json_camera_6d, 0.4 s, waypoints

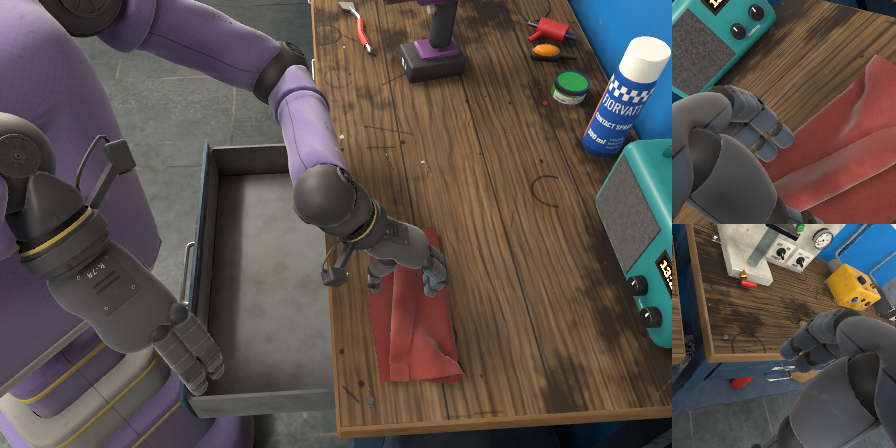R -152 103 515, 0 59 81, 75 54 -39, 83, tips 17 -11 104, 26 92 107, 7 92 107. L 91 81 782, 4 59 80, -100 4 1, 57, tips 17 -4 106, 26 -77 107, 7 -77 107. Camera 1585, -1 -59 -81
{"right": {"position": [-0.152, 0.103, 0.515], "rotation": [0.662, -0.608, 0.438, 0.749, 0.535, -0.390], "gripper": 0.083, "thumb": [0.017, -0.011, 0.104], "index": [0.026, 0.092, 0.107], "middle": [0.007, 0.092, 0.107]}, "left": {"position": [0.091, 0.081, 0.782], "rotation": [0.027, 0.805, -0.593, -0.999, 0.043, 0.014], "gripper": 0.057, "thumb": [0.017, -0.004, 0.106], "index": [0.026, -0.077, 0.107], "middle": [0.007, -0.077, 0.107]}}

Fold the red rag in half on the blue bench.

{"right": {"position": [-0.152, 0.103, 0.515], "rotation": [0.663, -0.608, 0.437, 0.749, 0.535, -0.391], "gripper": 0.083, "thumb": [0.017, -0.011, 0.104], "index": [0.026, 0.092, 0.107], "middle": [0.007, 0.092, 0.107]}, "left": {"position": [0.100, 0.088, 0.809], "rotation": [0.029, 0.804, -0.593, -0.999, 0.045, 0.012], "gripper": 0.057, "thumb": [0.017, -0.004, 0.106], "index": [0.026, -0.077, 0.107], "middle": [0.007, -0.077, 0.107]}}
